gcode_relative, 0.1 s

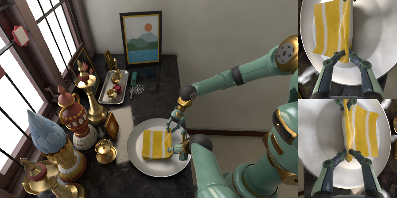R 353 -145 39, 36 51 -78, 91 0 42, 1, tips 0 -4 98, 0 7 99. L 353 -53 37, 40 -31 -86, -91 0 -42, 0, tips 0 4 98, 0 -7 99. Camera 421 257 644, 4 -69 -72, -100 -4 -1

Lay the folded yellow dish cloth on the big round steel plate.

T1 G91 G1 X-2.6 Y-0.2 Z-4.4 A0.0 B0.2 C0.0 S0.0
T2 G91 G1 X-2.8 Y0.3 Z-4.6 A0.0 B0.3 C0.0 S0.0
